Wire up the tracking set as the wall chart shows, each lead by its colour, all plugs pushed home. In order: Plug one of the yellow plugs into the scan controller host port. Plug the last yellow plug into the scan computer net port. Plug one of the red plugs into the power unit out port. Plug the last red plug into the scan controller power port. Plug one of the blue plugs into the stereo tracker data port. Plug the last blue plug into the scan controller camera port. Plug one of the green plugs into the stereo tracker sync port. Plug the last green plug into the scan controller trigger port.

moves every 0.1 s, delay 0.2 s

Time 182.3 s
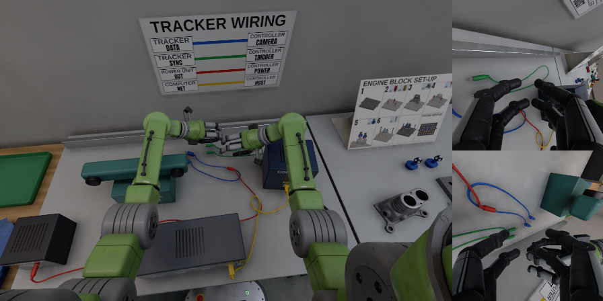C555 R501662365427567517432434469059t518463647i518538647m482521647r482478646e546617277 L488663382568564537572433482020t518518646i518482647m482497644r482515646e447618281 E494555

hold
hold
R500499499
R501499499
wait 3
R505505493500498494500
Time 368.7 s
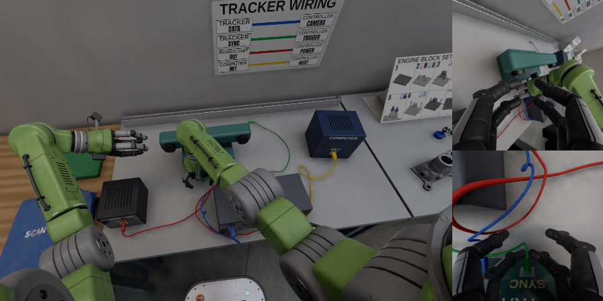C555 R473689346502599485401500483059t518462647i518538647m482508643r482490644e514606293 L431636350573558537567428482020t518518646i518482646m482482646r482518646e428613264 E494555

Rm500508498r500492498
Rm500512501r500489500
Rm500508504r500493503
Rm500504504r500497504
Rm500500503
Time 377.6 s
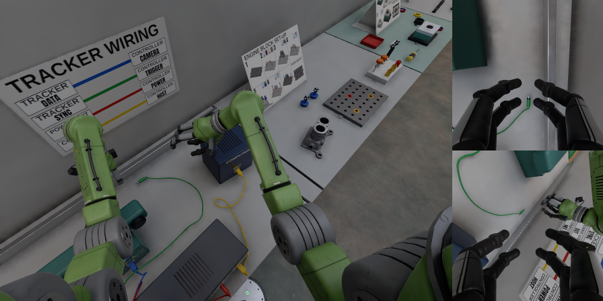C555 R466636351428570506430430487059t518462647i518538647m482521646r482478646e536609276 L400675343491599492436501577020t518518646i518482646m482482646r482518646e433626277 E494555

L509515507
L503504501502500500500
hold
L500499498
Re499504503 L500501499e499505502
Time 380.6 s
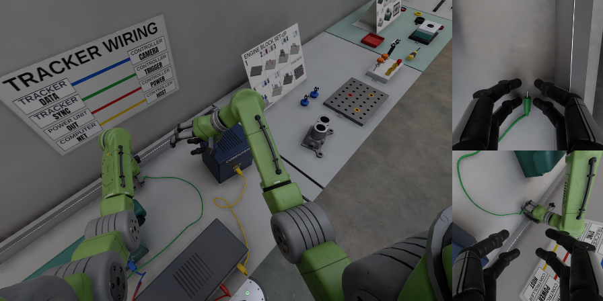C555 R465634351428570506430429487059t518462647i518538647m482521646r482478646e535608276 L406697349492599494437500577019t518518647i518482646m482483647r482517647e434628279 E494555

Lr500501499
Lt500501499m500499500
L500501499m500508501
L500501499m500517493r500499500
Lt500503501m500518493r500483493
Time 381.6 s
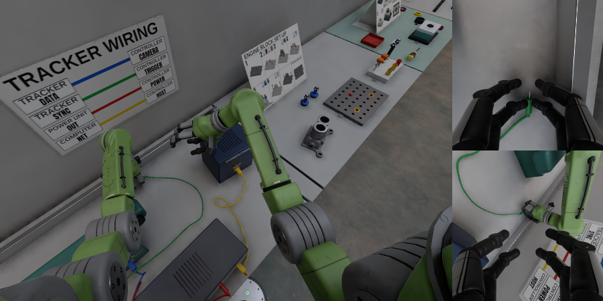C555 R465634351428570506430429487059t518462647i518538647m482521646r482478646e535608276 L406697349491599494437499577021t518519648i518482646m482494641r482515645e434628279 E494555

Lt500498499
Lt500497497
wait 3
Lt500504503m500494502r500506500
Lt500506504m500490501r500509499
Lt500507504m500491500r500508498
Lm500491499r500508498
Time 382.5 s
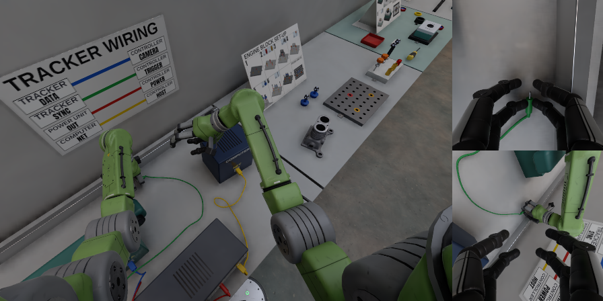C555 R465634351428570506430429487059t518462647i518538647m482521646r482478646e535608276 L406697349491599494437499577019t518517647i518482646m482493642r482517645e434628279 E494555

Lt500499499m500488501r500510499
Lt500495497m500487502r500514501
Lt500492494m500491502r500518504
Lt500496497r500519503
Lt500501500r500518502
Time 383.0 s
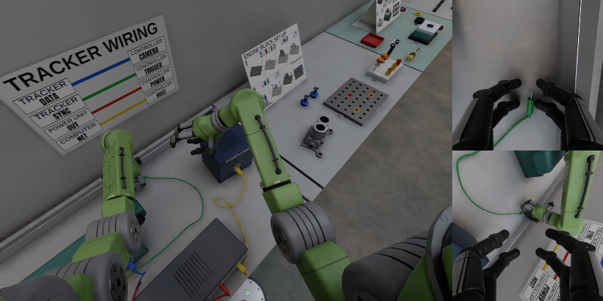C555 R465634351428570506430429487059t518462647i518538647m482521646r482478646e535608277 L406698348491599494437499578020t518518647i518482646m482476643r482522643e434628279 E494555

Lt500503502r500518502
hold
Lr500517502
hold
Lr500516503
Lr500515502
Lr500514502
Lr500513502
Lr500512501
Lr500511501
Lm500508502r500508501
Lm500512499r500503501
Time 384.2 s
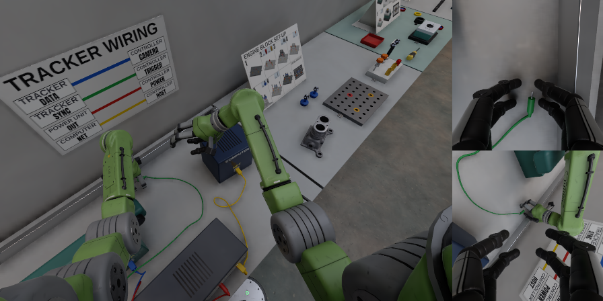C555 R465634351428569506430429487059t518462647i518538647m482521646r482478646e535608277 L406697349491599495437499578020t518518646i518482646m482473644r482527646e434628279 E494555

Lm500517495r500491502
Lm500517493r500491501
Lm500515494r500493501
Lm500513495r500495500
Lt500501501m500512495r500496501
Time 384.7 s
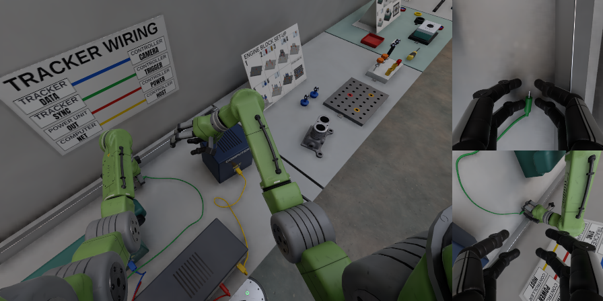C555 R465634351428570506430429487059t518462647i518538647m482521646r482478646e535608276 L406697349491599495437498578019t518517646i518482646m482494638r482519647e434628279 E494555

L500502498t500502502m500512495r500495501
Lt500503502m500513494r500494501
Lt500501500m500512494r500494500
Lm500505498r500495501
Lt500500498m500499500r500494500
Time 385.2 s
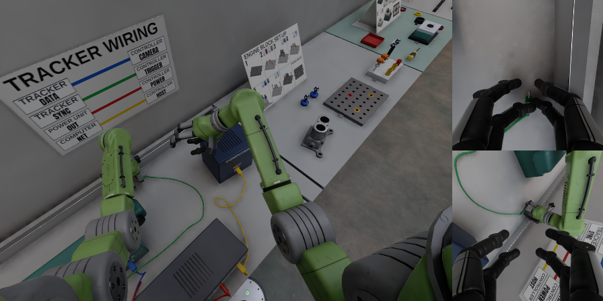C555 R465634351428570506430429487059t518462647i518538647m482521646r482478646e535608276 L406696349491599495437499577020t518518648i518482646m482510632r482516648e434628279 E494555

Lt500501498m500498501
Lt500501498r500493500
L501503497
L501502497t500504501r500493500
L501501497t500504504r500493500
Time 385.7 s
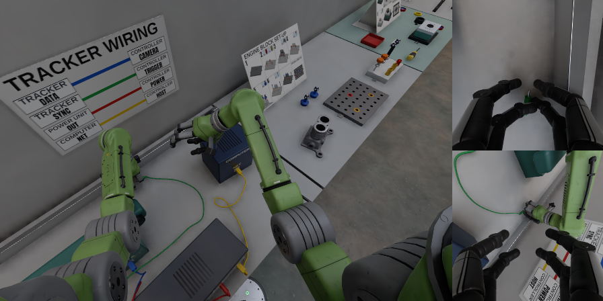C555 R465634351428570506430429487059t518462647i518538647m482521646r482478646e535608276 L405696350491600495436498577019t518517644i518482646m482508633r482514650e434628279 E494555

L501500497t500503505r500493500
Lt500500504
Lt500498500r500493499
Lt500498498r500493499
Lr500493499
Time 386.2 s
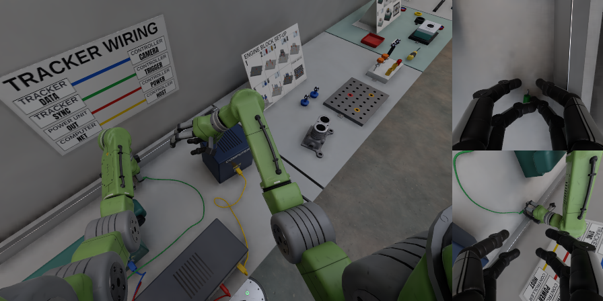C555 R465634351428570506430429487059t518462647i518538647m482521646r482478646e536608276 L406696349492600494437499577021t518520649i518482646m482507634r482513652e434628279 E494555

Lt500499498r500492499
Lr500501498
Lr500497497
hold
hold
hold
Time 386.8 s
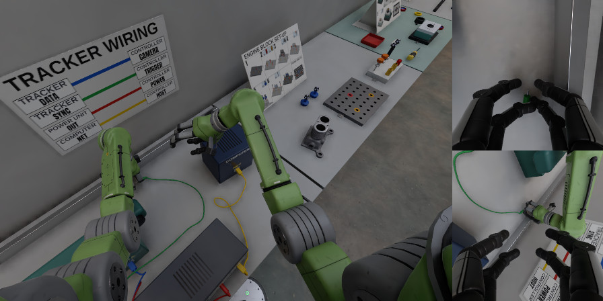C555 R465634351428570506430429487059t518462647i518538647m482521646r482478646e535608276 L406696349492599494437499577019t518518646i518482646m482508633r482513651e434628279 E494555

Lr500497498
hold
hold
Lr500497498
hold
hold
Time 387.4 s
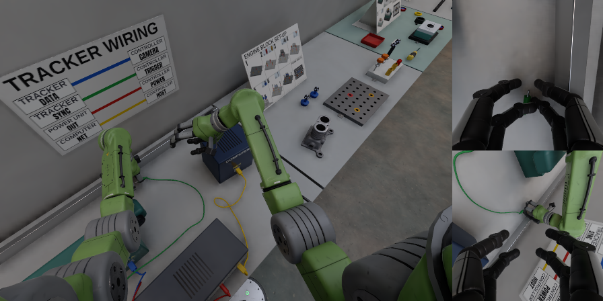C555 R465634351428570506430429487059t518462647i518538647m482521646r482478646e536608276 L406696349492599494437500577019t518518646i518482646m482508633r482514649e434628279 E494555

Lr500497497
Lr500497498
R500502497 L500498499
R498514491 L500495499
R495527483499499500500 L502491499501499500500
R493539476498498500500 L505487499501492499500
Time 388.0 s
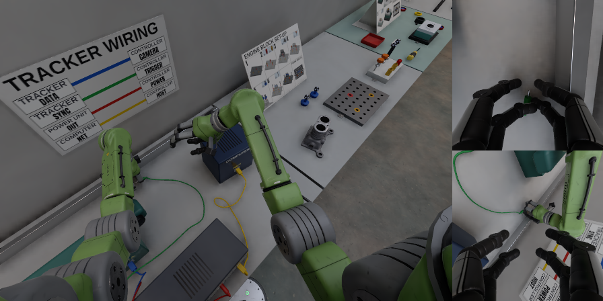C555 R465635350428570506430429487059t518462647i518538647m482521646r482478646e536609275 L406696348492599493437500577019t518518646i518482646m482508632r482514648e434628279 E494555

R491545473498497500500 L509484499502484498500
R491549472498497499500 L511485499503472496500
R491546473 L512487499504463494500
R492540477499499500500 L511490499503459493500
R494529482499499500500 L511491498502458492500
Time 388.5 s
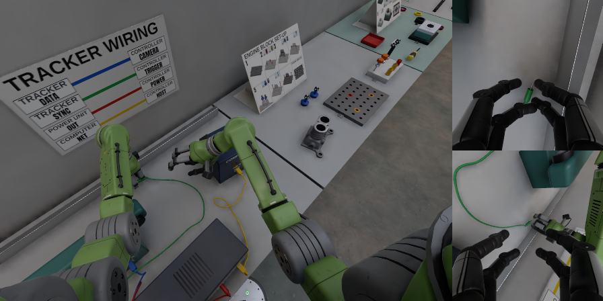C555 R461657338429571500430430486059t518462647i518538647m482521646r482478646e537618266 L409690349497600496417500556019t518518646i518482646m482508632r482514648e434627277 E494555

R497516489 L512493498501458491500
L512493499500458491500
R501500499 L512494499498459491500
L512494498497459491500
L511495498496459490500
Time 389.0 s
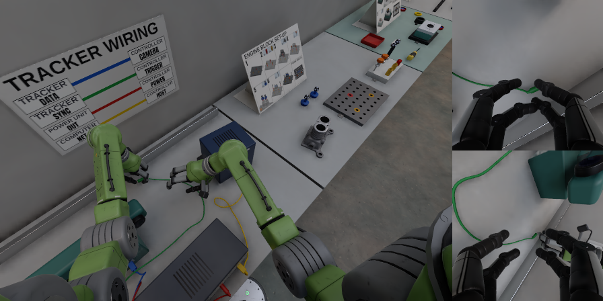C555 R458667332429571499430430486059t518462647i518538647m482521646r482478646e537620264 L416686349512599502402512486019t518518646i518482646m482508632r482514648e434626274 E494555

L511495498495459489500
L511495498493459489500
L511494499492459489500e498499497
L511494499491460488500e498500497
L511495499490461487500
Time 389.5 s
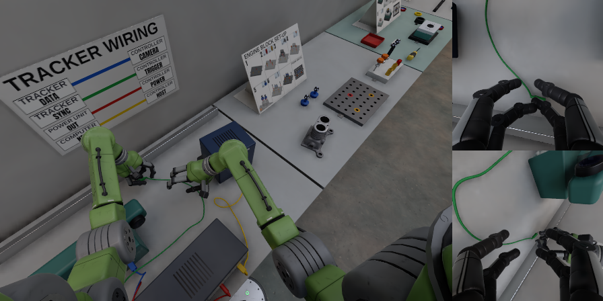C555 R459667332429571499430430487059t518462647i518538647m482521646r482478646e537620264 L422683348527596507440522423019t518518646i518482646m482508632r482514648e433625272 E494555

L511495498489461487500
L511495498488461487500
L511495498487462486500
L512495499486463486500
L512495499484463485500
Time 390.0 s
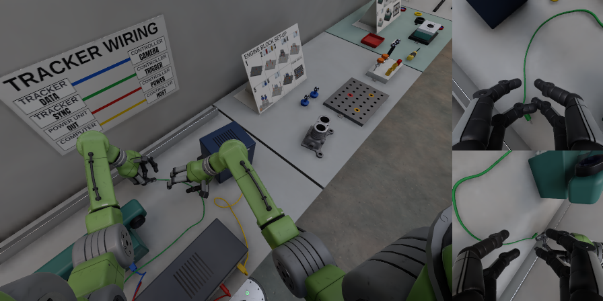C555 R459667332429571499430430487059t518462647i518538647m482521646r482478646e537620264 L427681348541590513508511401019t518518646i518482646m482508632r482514648e433624269 E494555

L512494499483464485500
L512495498482465484500
L513494498482466484500
L513494498480466484500
L514494499479467484500
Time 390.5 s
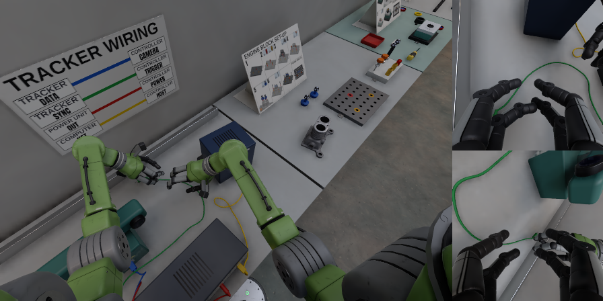C555 R459667332429571499430430487059t518462647i518538647m482521646r482478646e537620264 L434678348554582518564474428019t518518646i518482646m482508632r482514648e433622267 E494555

L515494498478468483500
L516493498479470483500e502499495
L515494498481474485500
L512495498485481489500
L507496499491489494500
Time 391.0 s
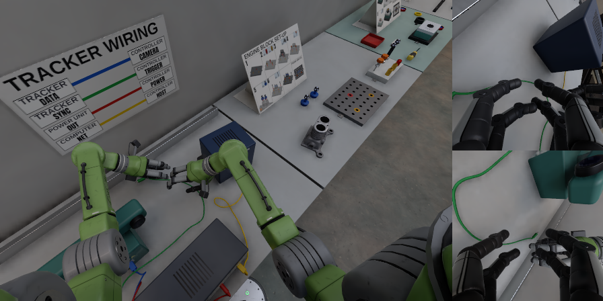C555 R459667332429571499430430487059t518462647i518538647m482521646r482478646e537620264 L441675348565572523576436487019t518518646i518482646m482508633r482514648e434620264 E494555

hold
L501499499500500499500
hold
hold
hold
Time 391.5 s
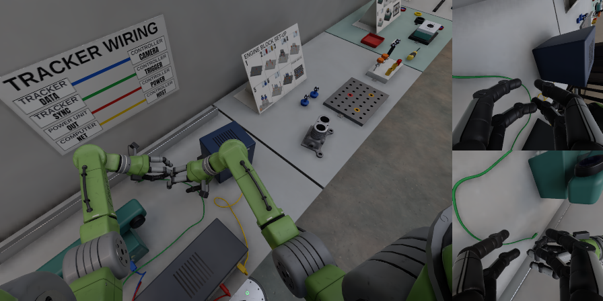C555 R459667332429571499430430487059t518462647i518538647m482521646r482478646e537620264 L443674348568570524571430504019t518518646i518482646m482508633r482514648e434619264 E494555

R501498500 L500500499501501501500
R504492508501501500500 L496501500507508505500
R508485518503503501500 L491502500514517510500
R511478527505505501500 L488503500519524514500
R512476531506506501500 L487503501522529517500
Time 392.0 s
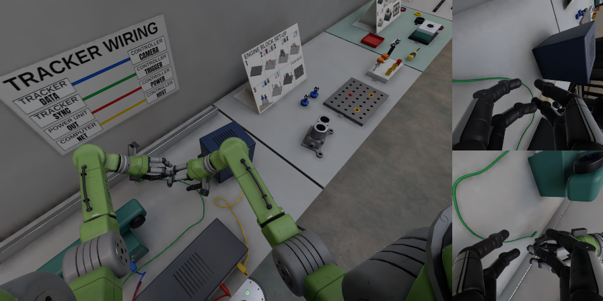C555 R460664336429570501430430487059t518462647i518538647m482521646r482478646e537620265 L441675348566572523575435489019t518518646i518482646m482508633r482514648e434620265 E494555

R511477528506505501500 L487504500522532517500
R510482522504504501500 L488503500522533517500
R506490511 L489503499521534517500
R503496504501501500500 L489502500520535517500
L490503500518535516500
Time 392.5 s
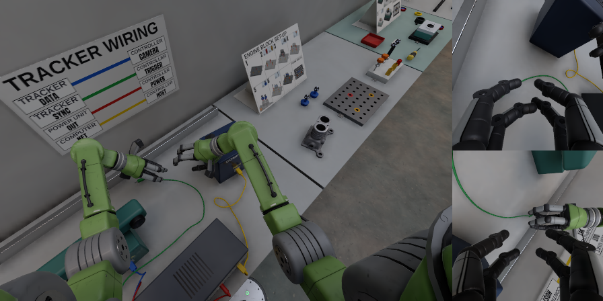C555 R464655349428569512430429486059t518462647i518538647m482521646r482478646e537617269 L434677348555582519565473429019t518518646i518482646m482508633r482514648e433622266 E494555

L490503500517536515500
L491502500517537515500
L491502500516537515500
L491502500514538514500
L491502500513538514500
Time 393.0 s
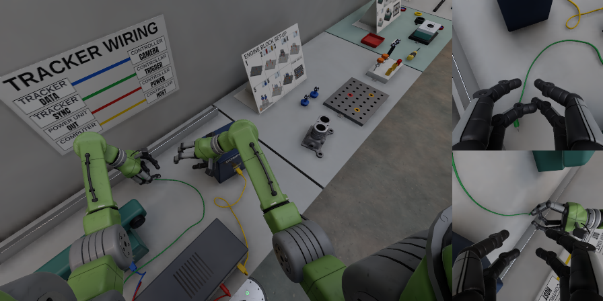C555 R465655349428569512430430486059t518462647i518538647m482521646r482478646e537617269 L429679349542590514510511401019t518518646i518482646m482508633r482514648e433624269 E494555

L490502500512539513500
L491503499511539513500
L491502500510540512500
L491503500509540512500
L491502501507541512500
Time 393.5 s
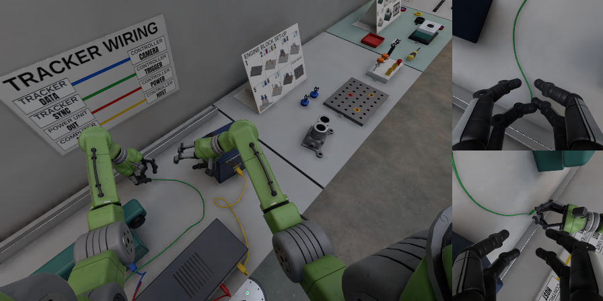C555 R465655349428569512430430486059t518462647i518538647m482521646r482478646e537617269 L423681349529595509442525423019t518518646i518482646m482508633r482514648e434625271 E494555

L491503500506541512500
Re500499501 L491502500505542511500e501505507
L490503499504542510500
L490502500503542509500
R500498499 L490502500501541509500
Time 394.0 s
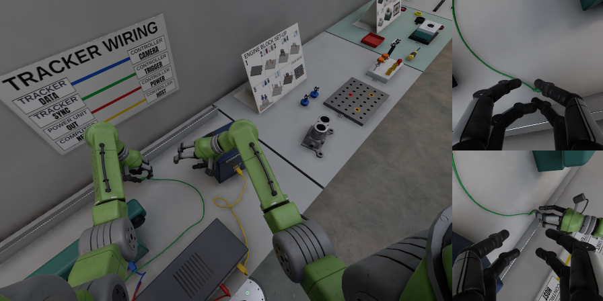C555 R465654349428569512430430486059t518462647i518538647m482521646r482478646e537616269 L417682349514599503402514485019t518518646i518482646m482508633r482514648e434626274 E494555

L489503500500542509500
L488504500499542509500
L488504500498542508500
L487504500497541507500
L488503500496536506500
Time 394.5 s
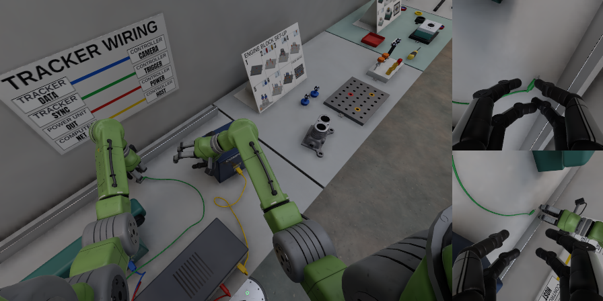C555 R464654349428569512430430486059t518462647i518538647m482521646r482478646e537616269 L411684349500600497417501556019t518518646i518482646m482508633r482514648e435626277 E494555

L490503500497528505500
L494501500498516503500
hold
L500499499500501501500
L501499499
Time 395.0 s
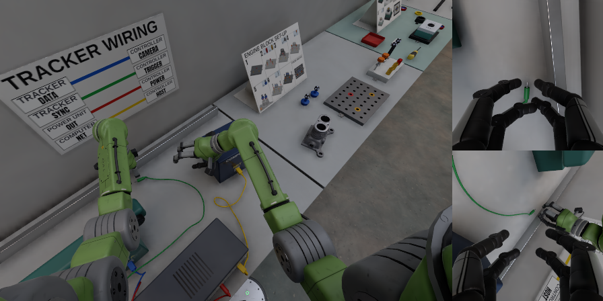C555 R464654349428569512430430486059t518462647i518538647m482521646r482478646e537616269 L406686350491599494446500584019t518518646i518482646m482508633r482514648e434626279 E494555

hold
Lm500494506r500504498
Lm500484509
Lm500484509
Lm500483508r500501500
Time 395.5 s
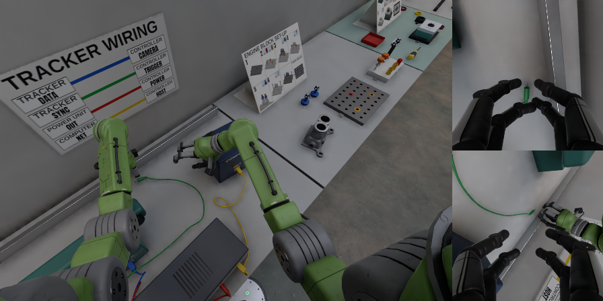C555 R464654349428569512430430486059t518462647i518538647m482521646r482478646e537616269 L406686350491599494447500585019t518518646i518482646m482502638r482517647e434626279 E494555

Lm500486506
hold
hold
hold
hold
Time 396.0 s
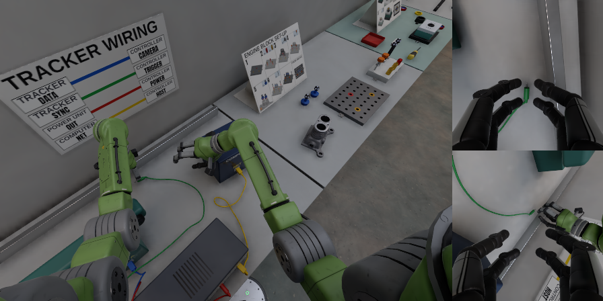C555 R464654349428569512430430486059t518462647i518538647m482521646r482478646e537616269 L406686350491599494446500584019t518518646i518482646m482483646r482518647e435626279 E494555

hold
L502509499500501500500
L503518498500502500500
L503521498
L502517499501501500500
L502513499
L501509499
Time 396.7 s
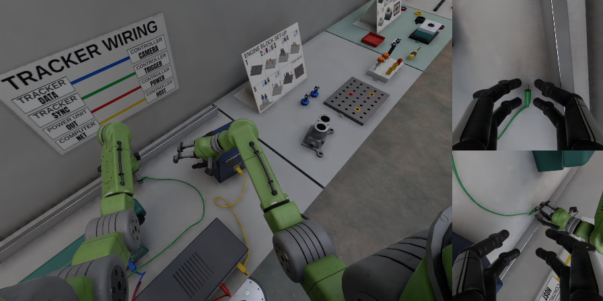C555 R464654349428569512430430486059t518462647i518538647m482521646r482478646e537616269 L407692350491599494448500585019t518518646i518482646m482482646r482518647e435627279 E494555

L501504499
Lt500501501
L500501499t500502501
Lt500502501
Lt500503501m500510500r500497500
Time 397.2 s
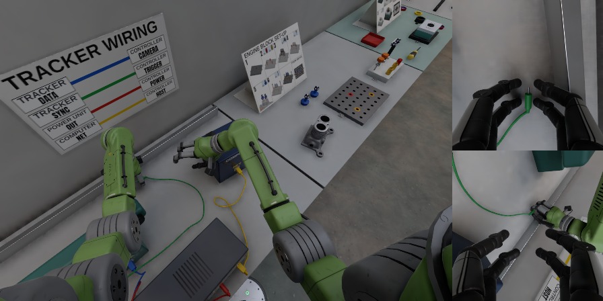C555 R464654349428569512430430486059t518462647i518538647m482521646r482478646e537616269 L407696350491599495448499586019t518517647i518482646m482482646r482518647e435628279 E494555

Lm500518493r500487498
Lr500482493
Lt500502499r500482492
Lt500501499
Lt500500499r500485494
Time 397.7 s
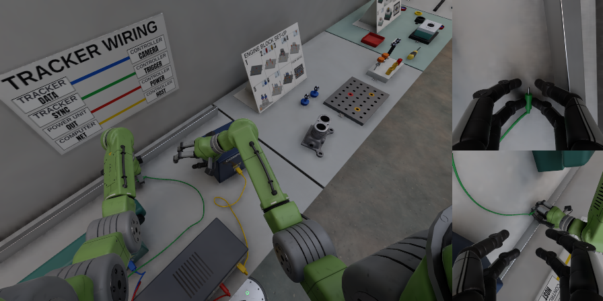C555 R464654349428569512430430486059t518462647i518538647m482521646r482478646e537616269 L407696350490599495448499586020t518519647i518482646m482490644r482513646e435628279 E494555

Lt500500499m500512494
Lr500487495
Lt500501501
Lt500503502
hold
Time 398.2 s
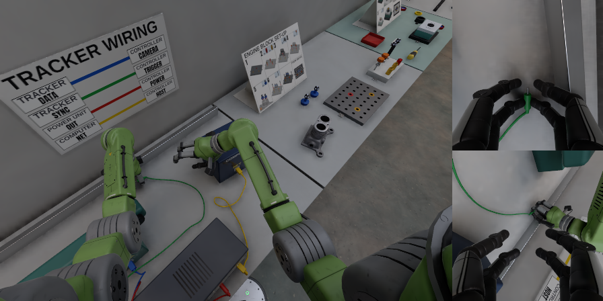C555 R464654349428569512430430486059t518462647i518538647m482521646r482478646e537616269 L407696350490599496448499586018t518517645i518482646m482489644r482512646e435628279 E494555

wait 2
L502499497
L505499494
L508499490t500499500
L511499487
L513499485
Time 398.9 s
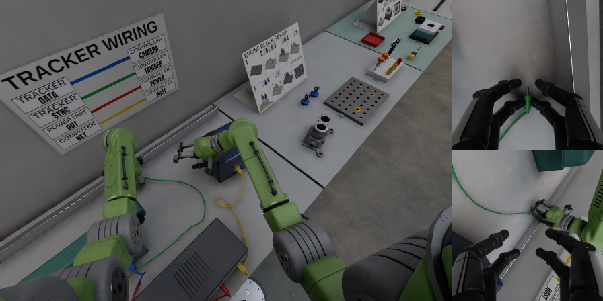C555 R465654349428569512430430486059t518462647i518538647m482521646r482478646e537616269 L409696348491599495448499586021t518519647i518482646m482489644r482512646e436629276 E494555

L512499486
L508499491
hold
hold
hold
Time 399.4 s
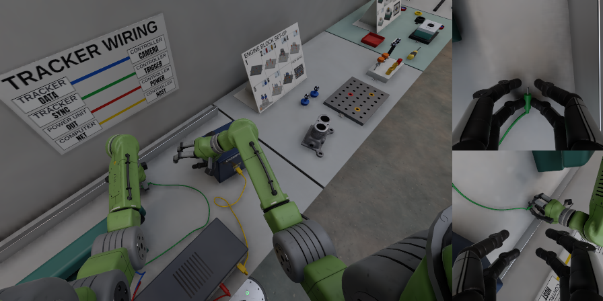C555 R464654349428569512430430486059t518462647i518538647m482521646r482478646e537616269 L413696343491599495448499586020t518518647i518482646m482489644r482512646e438632271 E494555

hold
Lm500492500r500506500
R501499498 Lm500492499r500510500
Lm500492498r500509499
Lm500493500r500506500
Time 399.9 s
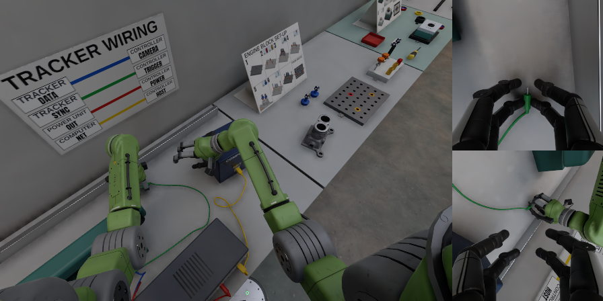C555 R464654349428569512430430486059t518462647i518538647m482521646r482478646e537616269 L413696343491599495448500586020t518518647i518482646m482485644r482516646e438632271 E494555

Lm500498503r500500501
Lm500501503r500498501
Lr500497501
Lm500502501r500497500
Lr500496501
